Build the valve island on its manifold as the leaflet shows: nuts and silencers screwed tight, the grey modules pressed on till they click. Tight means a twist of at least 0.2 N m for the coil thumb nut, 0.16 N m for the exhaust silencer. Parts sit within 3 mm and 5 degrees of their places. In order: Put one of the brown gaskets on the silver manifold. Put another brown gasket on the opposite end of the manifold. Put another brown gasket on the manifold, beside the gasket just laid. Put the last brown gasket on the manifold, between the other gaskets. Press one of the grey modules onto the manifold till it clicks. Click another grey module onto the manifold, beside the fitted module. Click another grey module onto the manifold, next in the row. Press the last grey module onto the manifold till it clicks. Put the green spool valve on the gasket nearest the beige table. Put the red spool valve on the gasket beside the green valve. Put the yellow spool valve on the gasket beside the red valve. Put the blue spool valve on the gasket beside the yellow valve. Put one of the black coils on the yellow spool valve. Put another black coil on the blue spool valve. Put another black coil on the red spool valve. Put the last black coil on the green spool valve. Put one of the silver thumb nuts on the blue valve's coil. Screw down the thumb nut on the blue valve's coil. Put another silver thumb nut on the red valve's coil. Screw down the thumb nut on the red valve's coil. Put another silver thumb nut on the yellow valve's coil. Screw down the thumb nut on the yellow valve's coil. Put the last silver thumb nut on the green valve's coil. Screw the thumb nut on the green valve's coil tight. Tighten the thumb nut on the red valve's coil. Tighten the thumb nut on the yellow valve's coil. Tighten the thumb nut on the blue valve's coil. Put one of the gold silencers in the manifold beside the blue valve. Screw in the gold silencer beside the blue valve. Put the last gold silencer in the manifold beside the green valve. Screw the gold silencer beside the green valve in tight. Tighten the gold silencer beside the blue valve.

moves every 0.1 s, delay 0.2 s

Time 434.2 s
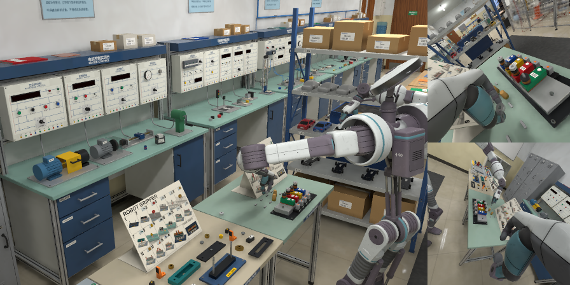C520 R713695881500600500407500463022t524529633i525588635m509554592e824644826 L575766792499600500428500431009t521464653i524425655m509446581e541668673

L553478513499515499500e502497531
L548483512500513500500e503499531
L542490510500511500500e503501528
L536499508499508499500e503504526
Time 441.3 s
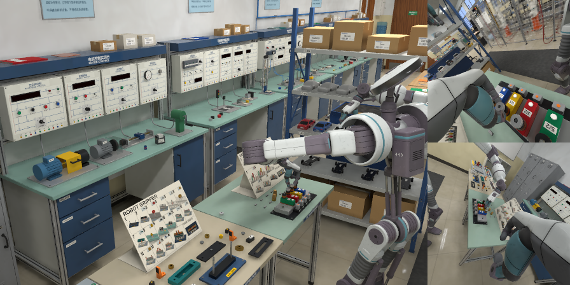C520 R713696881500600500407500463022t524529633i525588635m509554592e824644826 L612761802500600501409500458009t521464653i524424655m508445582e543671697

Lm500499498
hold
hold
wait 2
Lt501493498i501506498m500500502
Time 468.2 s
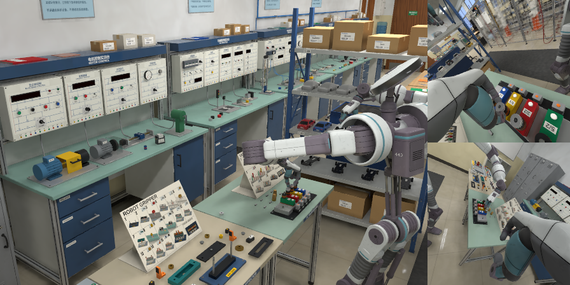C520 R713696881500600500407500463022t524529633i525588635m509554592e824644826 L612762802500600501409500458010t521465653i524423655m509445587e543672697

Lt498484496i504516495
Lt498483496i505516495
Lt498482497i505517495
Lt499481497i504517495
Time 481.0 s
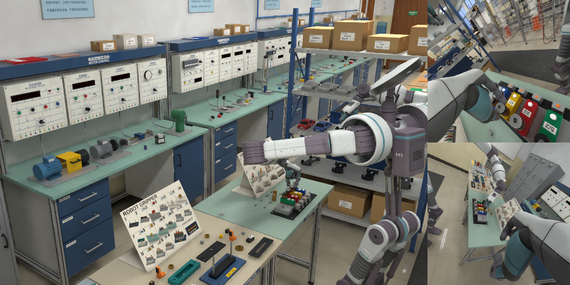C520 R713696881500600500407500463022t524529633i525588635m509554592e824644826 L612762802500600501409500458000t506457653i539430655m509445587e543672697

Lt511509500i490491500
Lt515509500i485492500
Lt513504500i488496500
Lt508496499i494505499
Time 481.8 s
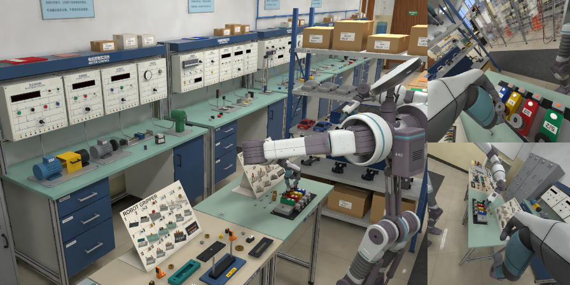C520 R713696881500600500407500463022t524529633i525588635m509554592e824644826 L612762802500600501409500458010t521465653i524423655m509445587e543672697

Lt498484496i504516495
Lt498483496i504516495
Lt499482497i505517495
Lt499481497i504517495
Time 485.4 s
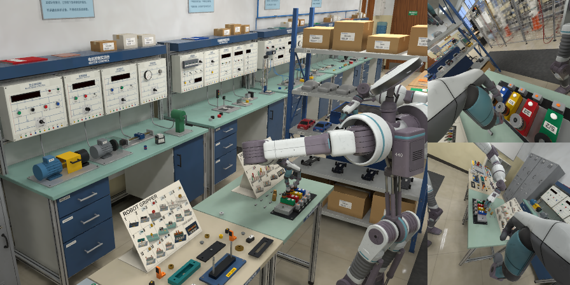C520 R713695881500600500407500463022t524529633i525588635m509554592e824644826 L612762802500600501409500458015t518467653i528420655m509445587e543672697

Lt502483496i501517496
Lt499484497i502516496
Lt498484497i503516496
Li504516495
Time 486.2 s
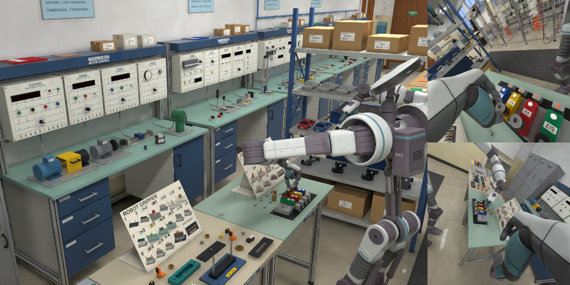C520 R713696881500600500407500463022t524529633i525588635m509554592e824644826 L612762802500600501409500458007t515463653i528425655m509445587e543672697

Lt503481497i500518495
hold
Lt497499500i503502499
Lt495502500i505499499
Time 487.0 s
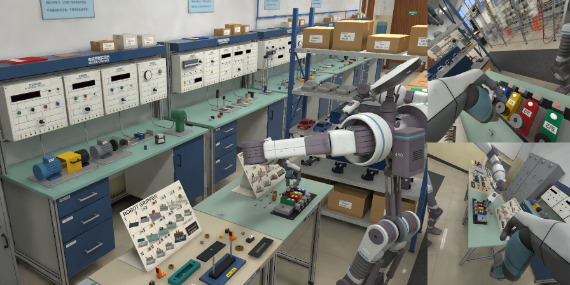C520 R713696881500600500407500463022t524529633i525588635m509554592e824644826 L612762802500600501409500458001t503459653i541429654m509445587e543672697

Lt514505500i487495500
Lt508498500i492502500
Lt505489498i498511498
Lt503484497i501517497
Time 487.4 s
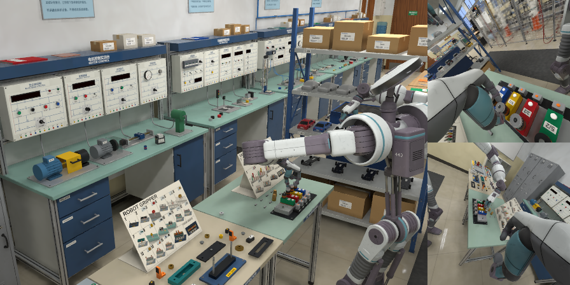C520 R713695881500600500407500463022t524529633i525588635m509554592e824644826 L612762802500600501409500458015t519467653i525420655m509445587e543672697

Lt499484496i502516496
Li503516495
Lt498484496i504516495
Lt499483496i505516495
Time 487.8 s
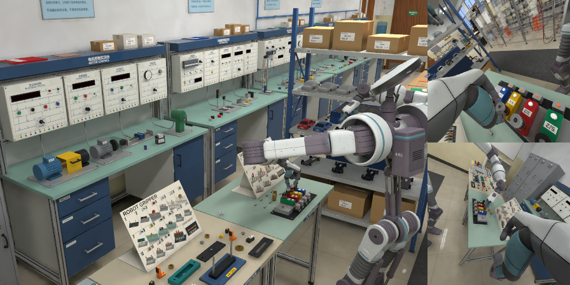C520 R713696881500600500407500463022t524529633i525588635m509554592e824644826 L612762802500600501409500458009t519464653i524424655m509445587e543672697

Lt499482497i505516495
Lt499481497i504517495
Lt500481497i502518495
Lt502481497i500518495
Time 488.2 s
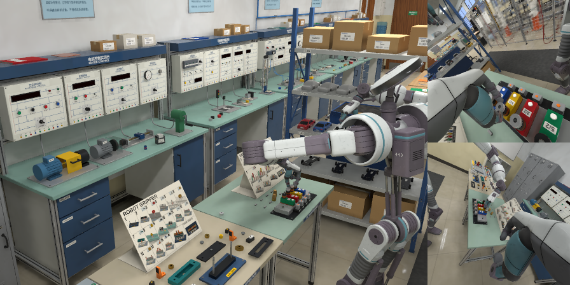C520 R713696881500600500407500463022t524529633i525588635m509554592e824644826 L612762802500600501409500458006t513462653i531426655m509445587e543672697

hold
Lt497498500i503503499
Lt495501500i504500499
Lt495502500i504499499
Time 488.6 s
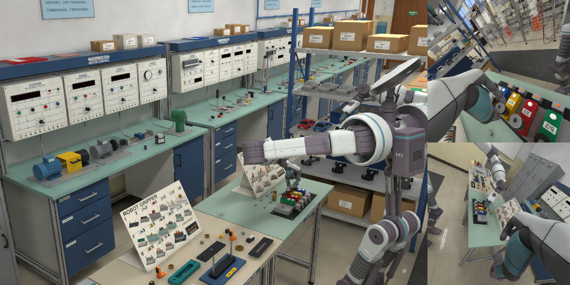C520 R713695881500600500407500463022t524529633i525588635m509554592e824644826 L612762801500600500409500458000t507457653i537430655m509445587e543672697

Lt499504500i500496500
Lt507508500i494493500
Lt514509500i488491500
Lt516508500i486493500
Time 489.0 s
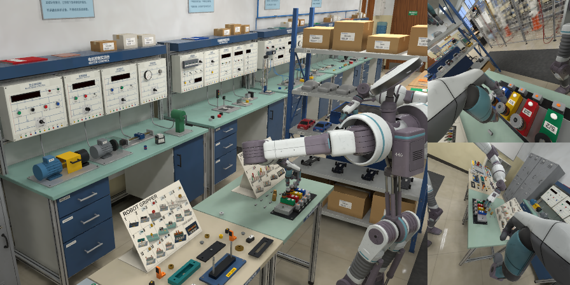C520 R713696881500600500407500463022t524529633i525588635m509554592e824644826 L612762802500600501409500458005t505461653i538426655m509445587e543672697

Lt511502500i490499500
Lt506492499i496508499
Lt503485497i500516497
Lt502483496i501516496
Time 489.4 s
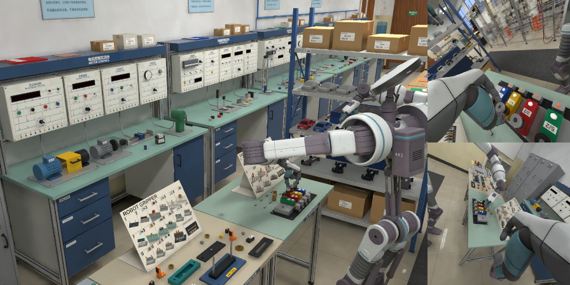C520 R713696881500600500407500463022t524529633i525588635m509554592e824644826 L612762802500600501409500458014t520467653i525421655m509445587e543672697

Lt498484496i502516495
Li504516495
Lt498483496i505516495
Lt498483496i505516495
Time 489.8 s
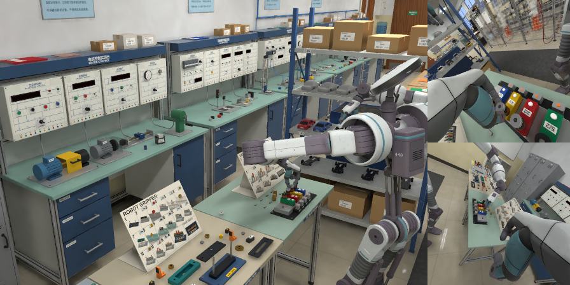C520 R713696881500600500407500463022t524529633i525588635m509554592e824644826 L612762802500600501409500458009t519464653i524424655m509445587e543672697

Lt499482497i504517495
Lt500481497i503518495
Lt501481497i502518495
Lt502481497i500518495
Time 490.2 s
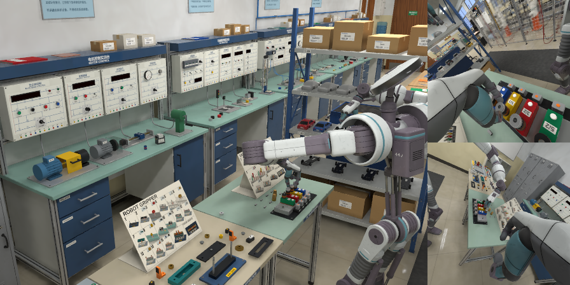C520 R713696881500600500407500463022t524529633i525588635m509554592e824644826 L612762802500600501409500458006t513461653i531426655m509445587e543672697

hold
L500501500t495499500i503501500
Lt494501500i504499500
Lt496503500i502497500
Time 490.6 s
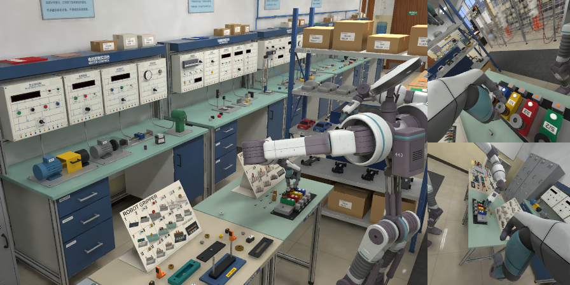C520 R713696881500600500407500463022t524529633i525588635m509554592e824644826 L612762802500600501409500458000t507457653i538430656m509445587e543672697

Lt503507500i497494500
Lt511509500i490491500
L500500500t516509500i486492500
Lt513504499i488496499
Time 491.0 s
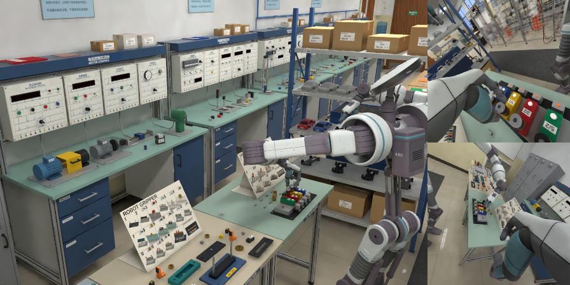C520 R713696881500600500407500463022t524529633i525588635m509554592e824644826 L612762802500600501409500458008t508463653i536424656m509445587e543672697

Lt507496499i493505499
Lt504488498i499513497
Lt503484497i501517496
Lt499485497i502516496
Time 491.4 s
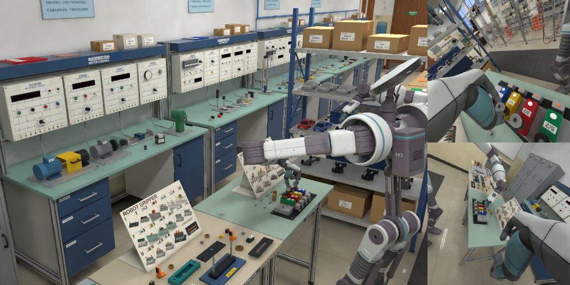C520 R713696881500600500407500463022t524529633i525588635m509554592e824644826 L612762802500600501409500458011t521465653i524422655m509445587e543672697

Lt499485496i503516495
Lt498484496i504516495
Lt498483496i505517495
Lt497482497
Lt498481497i504518495
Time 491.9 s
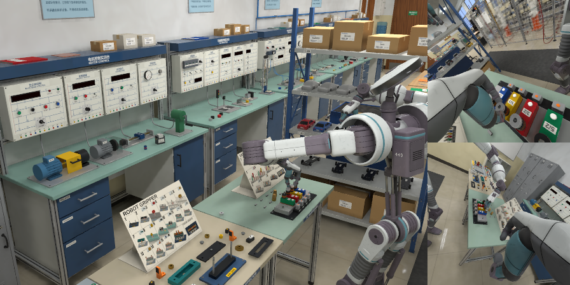C520 R713696881500600500407500463022t524529633i525588635m509554592e824644826 L612762802500600501409500458009t518463653i526424655m509445587e543672697

Lt499481497
Lt500481497i501519495
Lt502481497
Lt503487498i499513496
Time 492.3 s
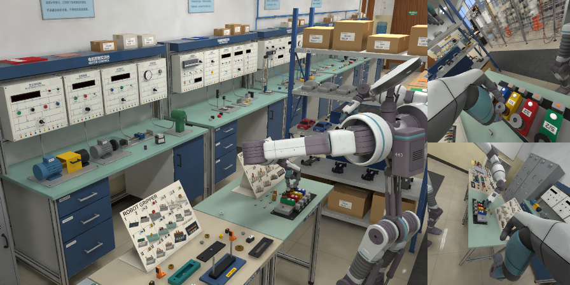C520 R713696881500600500407500463022t524529633i525588635m509554592e824644826 L612762802500600501409500458004t512460654i534427656m509445587e543672697

Lt498493499i501507498
Lt493499499i504501499
Lt493500499i503499499
Lt500505499i498494499
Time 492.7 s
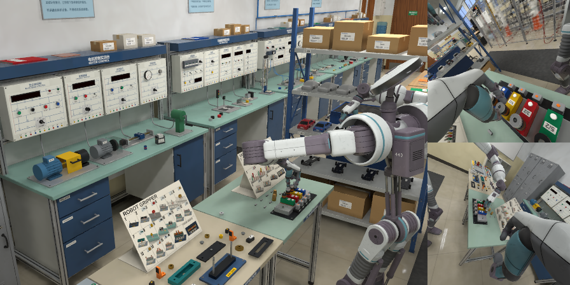C520 R713696881500600500407500463022t524529633i525588635m509554592e824644826 L612762802500600500409500458001t508459654i539430656m509445587e543672697

Lt509509500i491491500
Lt515509500i486491500
Lt501500500i499500500
Lt500499500i500499500m500500501
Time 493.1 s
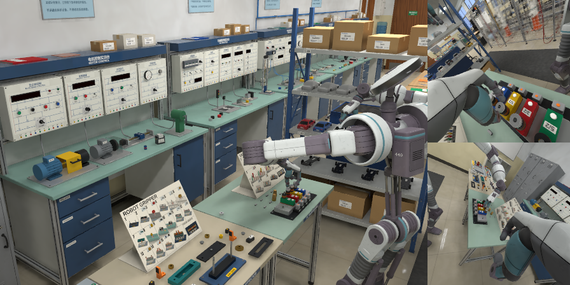C520 R713696881500600500407500463022t524529633i525588635m509554592e824644826 L612763802500600501409500458010t510464654i535423655m509445587e543672697

Lt506501500i493496500m500501505
Lm500501505
hold
Lt502500500i497500500
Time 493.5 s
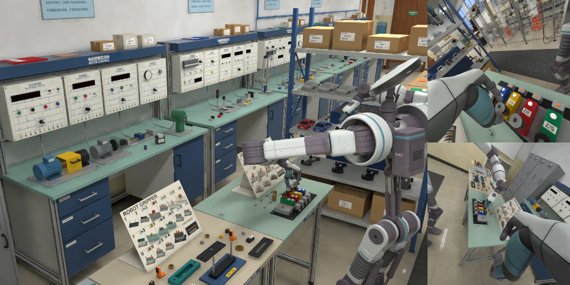C520 R713696881500600500407500463022t524529633i525588635m509554592e824644826 L612762802500600501409500458013t517466654i528419655m509446591e543672697

Lt501503500i499497500
Li499497500
hold
hold
hold
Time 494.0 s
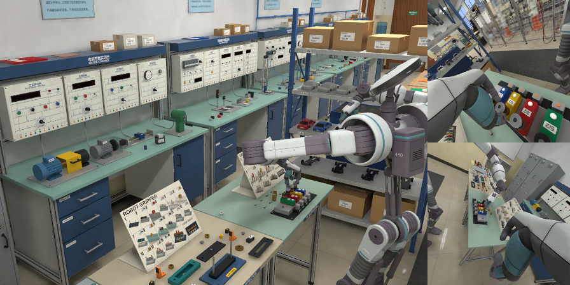C520 R713696881500600500407500463022t524529633i525588635m509554592e824644826 L612762802500600501409500458019t521470654i523414655m509446593e543672697

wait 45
L500498500
L500495500
L500491500
L498488500
L491484497500499500500t500504500i499497500
L481482493500498500500
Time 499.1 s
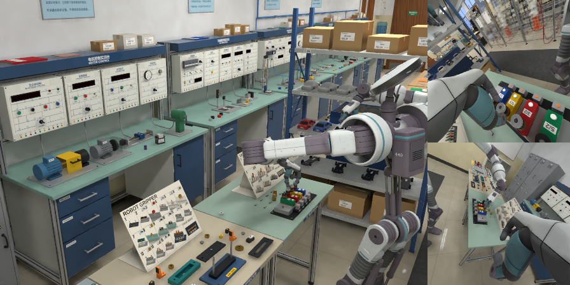C520 R713696881500600500407500463022t524529633i525588635m509554592e824644826 L612761802500600501409500458019t521470654i523414655m509446593e543671697

L465483487500497500500e495487473
L452485482e495487467
L443485479499498500500e496489463
L441488477499497500500e497492463
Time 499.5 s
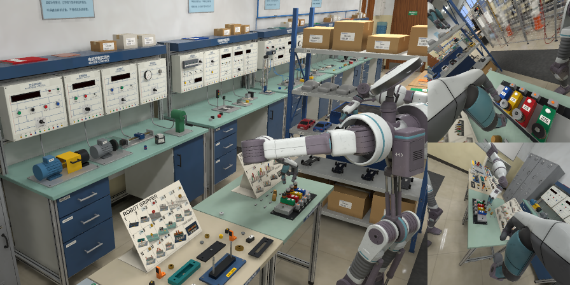C520 R714696881500600500407500463022t524529633i525588635m509554592e824644826 L602753798499600501411500455024t521473654i522411655m509446593e541666686

L439489478499497500500e498492465
L439494477499497500500e500493470
L439500477499497500500e501496474
L440509477499497501500e502499478
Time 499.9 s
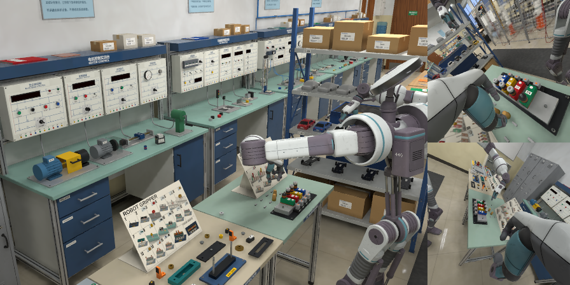C520 R713696881500600500407500463022t524529633i525588635m509554592e824644826 L577748789500600501412500452025t521474654i522411655m509446593e540663671

L442521476499497501500e502504484
L444526478500496501500e502505489
L447533478499496501500e502508493
L450536479499496501500e501511498
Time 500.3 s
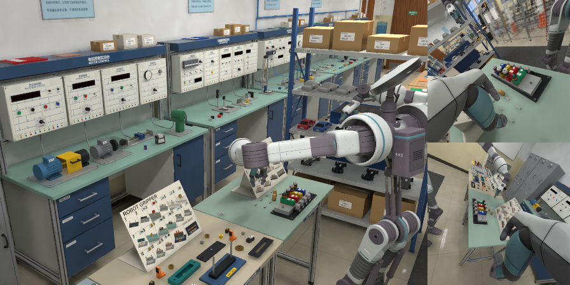C520 R713696881500600500407500463022t524529633i525588635m509554592e824644826 L555751780500600500414500449025t521474654i522411655m509446593e541663665

L450537478500496501500e501512501
L449534478500496501500e502512503
L450528479500495501500e501511506
L454526480499495501500e501511507
